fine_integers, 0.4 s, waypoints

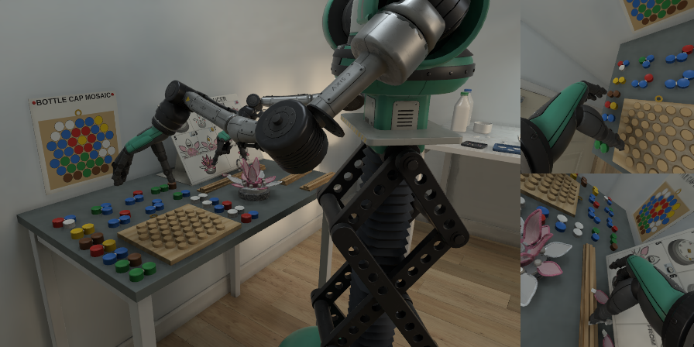R 387 -433 76, 1 0 -100, 90 44 1, 72, tips 15 -12 123, 15 105 124, 7 44 74, -10 40 66, -21 39 60. L 549 14 166, 0 0 -100, -100 0 0, 96, tips 15 12 123, 21 -106 124, 4 -106 125, -13 -107 122, -28 -104 102. Base. Camera 279 882 476, 0 -95 -32, -100 0 1
38713,-43285,7575,16562,26590,112,7177,1481,-1227,12296,1530,10544,12375,650,4355,7391,-1022,4018,6571,-2107,3933,5984,54942,1423,16577,22200,-22196,-42,9600,1511,1200,12309,2107,-10568,12422,401,-10623,12529,-1250,-10687,12155,-2812,-10440,10220,0,0,0

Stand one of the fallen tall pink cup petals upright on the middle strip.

38584,-43312,6004,16683,26526,-25,5034,1493,365,12440,1451,9016,12491,649,4351,7391,-1026,4016,6570,-2074,3937,5997,54932,1428,16591,22226,-22197,-18,9600,1511,1200,12309,2107,-10568,12422,401,-10623,12529,-1250,-10687,12155,-2812,-10440,10220,13,4,-2
